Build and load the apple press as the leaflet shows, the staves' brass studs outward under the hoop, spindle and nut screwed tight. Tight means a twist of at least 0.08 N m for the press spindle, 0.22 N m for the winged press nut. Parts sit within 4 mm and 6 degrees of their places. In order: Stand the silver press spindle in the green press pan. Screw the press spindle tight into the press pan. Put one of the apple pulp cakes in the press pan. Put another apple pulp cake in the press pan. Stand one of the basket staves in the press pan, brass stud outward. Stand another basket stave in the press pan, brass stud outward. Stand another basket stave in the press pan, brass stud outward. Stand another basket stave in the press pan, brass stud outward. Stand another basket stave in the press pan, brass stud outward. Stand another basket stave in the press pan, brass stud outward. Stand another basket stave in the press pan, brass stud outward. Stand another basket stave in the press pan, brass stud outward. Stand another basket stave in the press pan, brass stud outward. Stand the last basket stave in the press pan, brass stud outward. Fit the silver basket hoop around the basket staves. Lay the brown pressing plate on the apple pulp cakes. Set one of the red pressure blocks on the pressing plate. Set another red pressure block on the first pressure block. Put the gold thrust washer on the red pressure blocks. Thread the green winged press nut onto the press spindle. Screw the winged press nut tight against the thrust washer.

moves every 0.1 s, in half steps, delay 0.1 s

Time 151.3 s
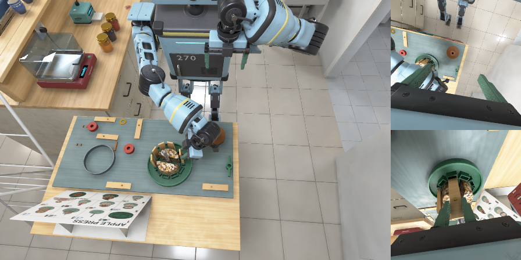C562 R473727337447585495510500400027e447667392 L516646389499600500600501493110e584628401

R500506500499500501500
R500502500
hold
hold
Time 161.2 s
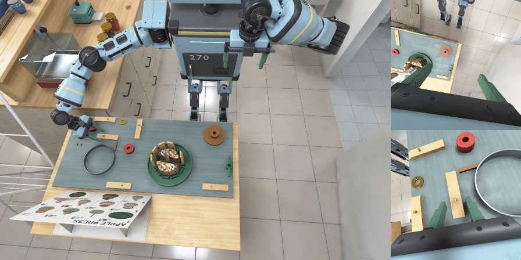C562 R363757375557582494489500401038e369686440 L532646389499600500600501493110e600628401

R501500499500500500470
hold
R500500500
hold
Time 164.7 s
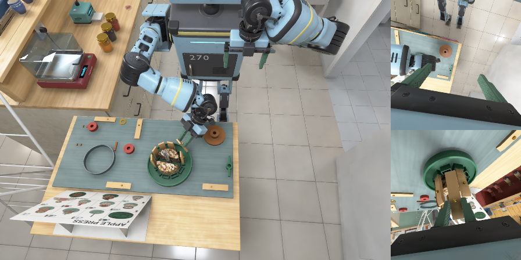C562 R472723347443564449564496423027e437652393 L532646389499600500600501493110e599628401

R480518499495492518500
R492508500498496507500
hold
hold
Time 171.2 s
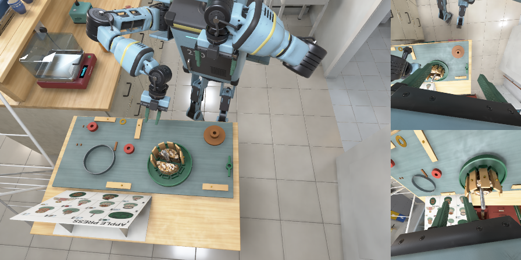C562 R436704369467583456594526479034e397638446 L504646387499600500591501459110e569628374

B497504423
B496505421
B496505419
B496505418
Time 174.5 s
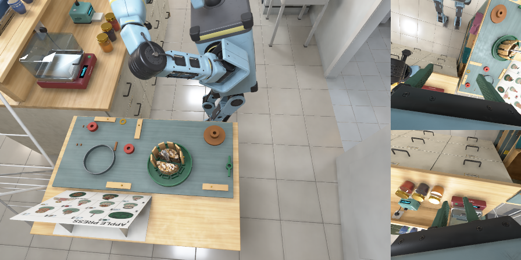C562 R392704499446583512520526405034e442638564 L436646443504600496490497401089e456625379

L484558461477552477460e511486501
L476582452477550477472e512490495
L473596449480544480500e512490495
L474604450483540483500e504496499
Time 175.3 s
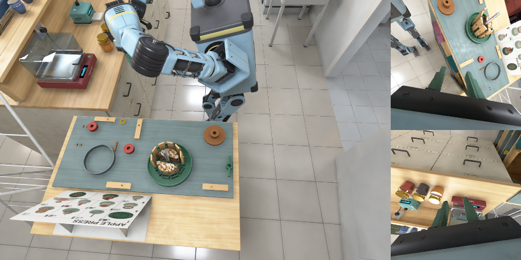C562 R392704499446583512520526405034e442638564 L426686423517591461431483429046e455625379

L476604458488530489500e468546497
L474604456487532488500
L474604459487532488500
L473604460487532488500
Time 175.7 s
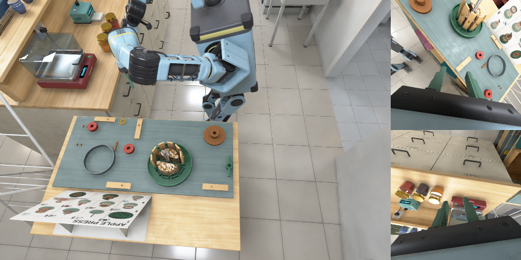C562 R392704499446583512520526405034e442638564 L420709414515585449415484449046e448637378

L473606460485532486500
L475604460482534486500
L475604463482538486500
L475596466484542485500
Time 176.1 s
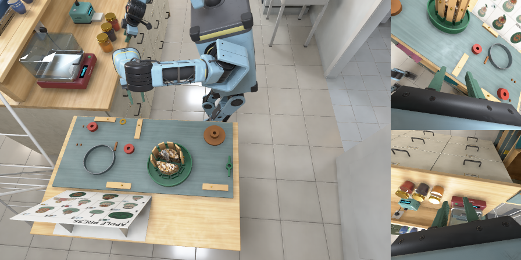C562 R392704499446583512520526405034e442638564 L413735404507575434403491479046e441650382

L479586470483542483500
L487560482485536486500
L492536491488528489500
L495516497492516494500
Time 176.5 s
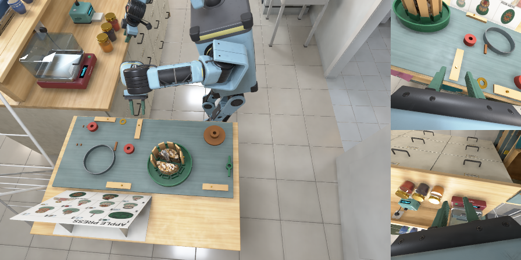C562 R392704499446583512520526405034e442638564 L411746400497567426400500504046e437659387

L499508499497506497500
L500502500500502500500
hold
hold
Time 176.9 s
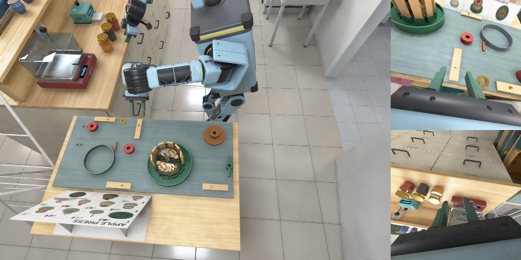C562 R392704499446583512520526405034e442638564 L411747400496567426400500505046e437660387

L499516490
L497534479500498500500e501536480
L497542473e503544476
L496538474500498500500e504540478
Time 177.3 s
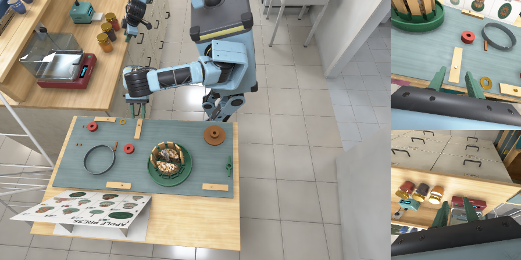C562 R392704499446583512520526405034e442638564 L410754396497567426400500504046e437666384

L498532480e508538479
L501530483500500500460e505530485
L499516490500500500460e502514493
L500508497500500500462
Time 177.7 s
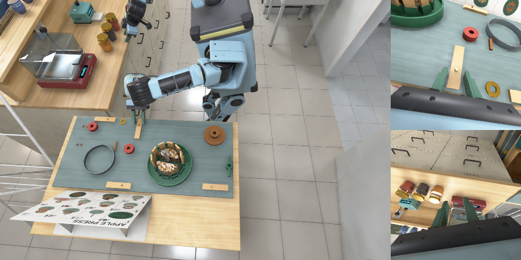C562 R392704499446583512520526405034e442638564 L410759393497567425400500504028e438672381

hold
hold
hold
L499476499
L495452491503500500500
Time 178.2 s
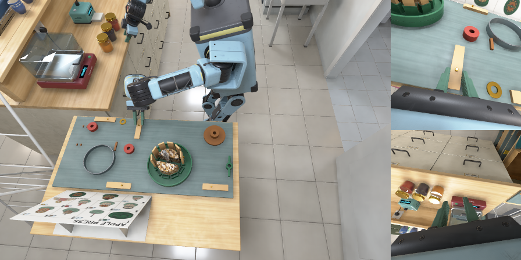C562 R392704499446583512520526405034e442638564 L410757393497567426400500504027e438671381

L481440466507500499500
L472440436511500498500
L482442414517500498500e558466408
L497446401520502498500e578476393
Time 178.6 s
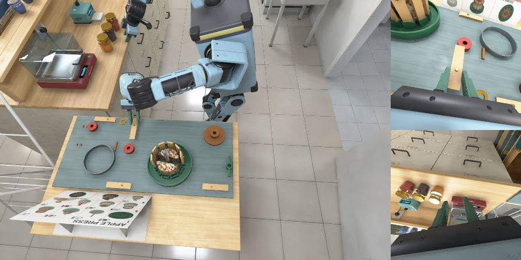C562 R392704499446583512520526405034e442638564 L405745384497572430400500504027e446662366

L512450396521502497500e594484392
L522454395524502497500e608498396
L532460394529502496500e616508405
L537466394530502495500
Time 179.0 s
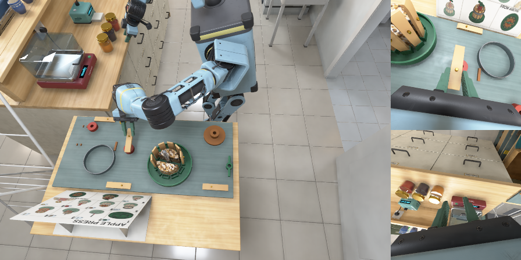C562 R392704499446583512520526405034e442637564 L409733358498585447400502506027e469661344

L543468398531502496500
L547468399534502496500
L555474403539504495500
L561478406543504494500
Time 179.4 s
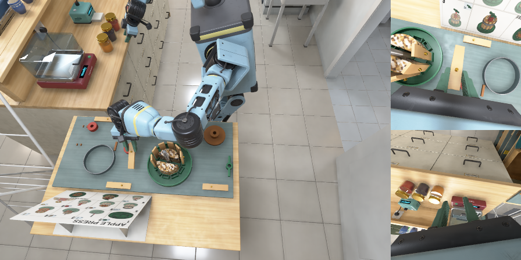C562 R392704499446583512520526405034e442637564 L418727338500595468400503509027e494666332

L567482410549504491500
L573486419557504492500
L580492437564506491500
L583498455570506491500
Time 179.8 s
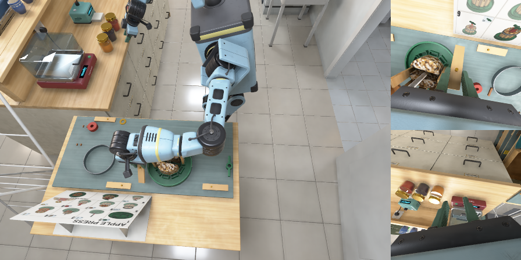C562 R392704499446583512520526405034e442637564 L435723318505599514401503514027e508671329

L578508482571506490500
L566512505567506491500
L549512518554506495500
L531510520537504496500
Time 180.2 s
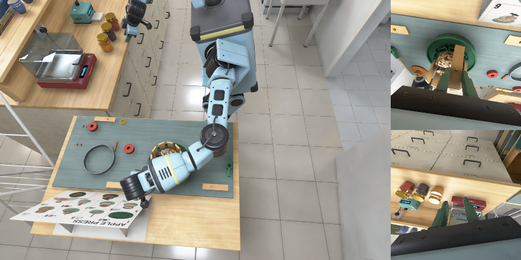C562 R392704499446583512520526405034e442637564 L450726317512581558402500520027e506673329

L516506515521502497500
L507502507509500498500
hold
hold
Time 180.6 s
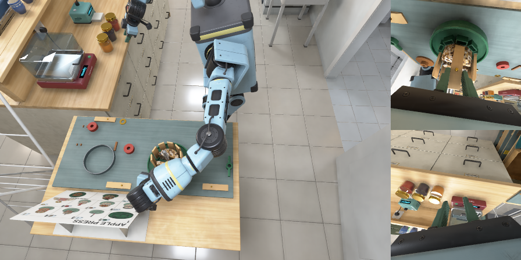C562 R392704499446583512520526405034e442637564 L452726319514575565402500520027e505673329

hold
L499506499501500501500
L496510498
L496510498
L499508499499500501500
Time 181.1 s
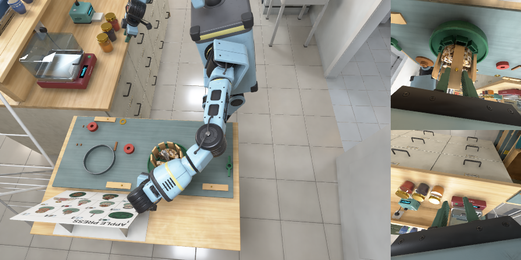C562 R392704499446583512520526405034e442637564 L452728319513574566402499520027e504673329

L499506499
L500502500
hold
hold
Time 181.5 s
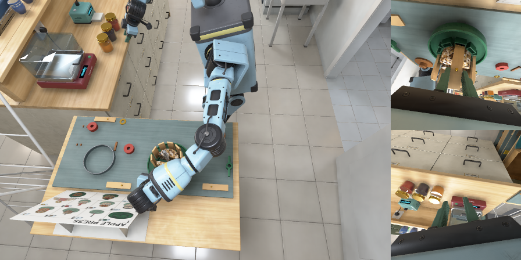C562 R392704499446583512520526405034e442637564 L451729319513575565402499520027e504673329

hold
L500502500
L500504500
L500508500
L500510500
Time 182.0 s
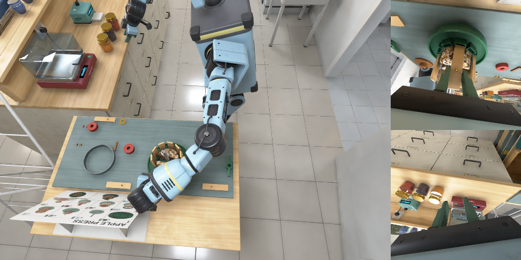C562 R392704499446583512520526405034e442637564 L451730319513575565402499520027e504673329

L500510500
L500510500
L500508500
L500508500
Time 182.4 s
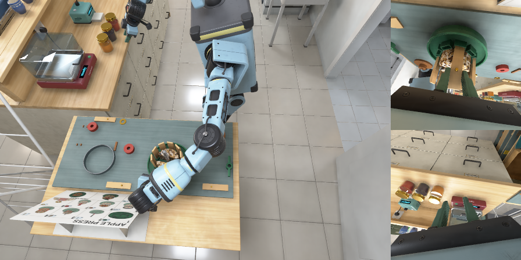C562 R392704499446583512520526405034e442637564 L451732319513575565402499520027e503673330

L500510500
L500510500
L500510500
L500510500
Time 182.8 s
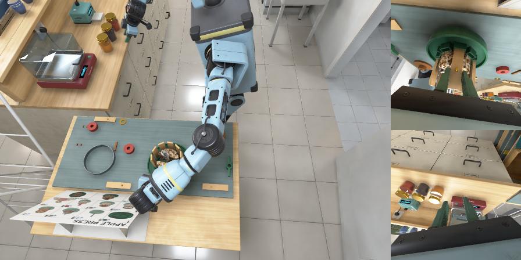C562 R392704499446583512520526405034e442637564 L451734319513575565402499520027e503674330

L500510500
L500508500
L500506500
hold
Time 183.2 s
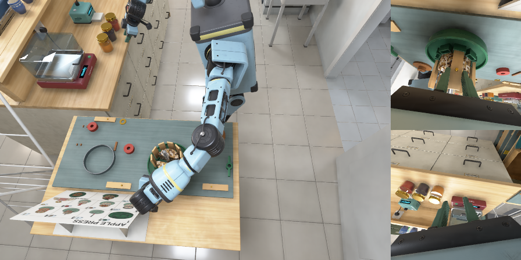C562 R392704499446583512520526405034e442637564 L451735319513575565402499520027e502674330

hold
L500500500
hold
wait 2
L500500500500500500514
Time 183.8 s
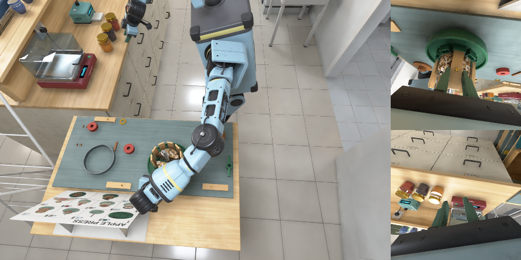C562 R392704499446583512520526405034e442637564 L451735319513575565402499520027e502674330

L500500500500500500507
hold
hold
L499494496
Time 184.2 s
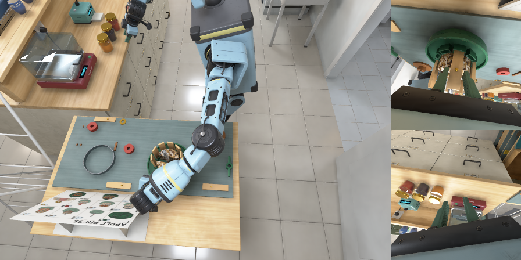C562 R392704499446583512520526405034e442637564 L451735319513575565402499520034e502674330

L496482490
L496472487499496499500
L498470486492490494500
L505476485482480486500
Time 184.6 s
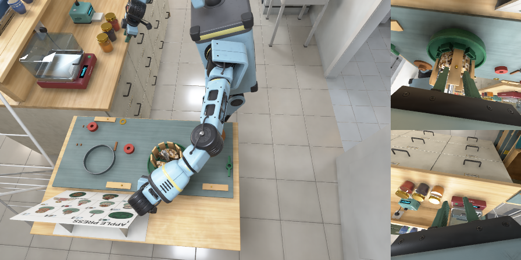C562 R392704499446583512520526405034e442637564 L451731316512575565402500518034e502673330

L516482485472466477500
L531488486465456472500
L546496488461454471500
L559504488461452468500
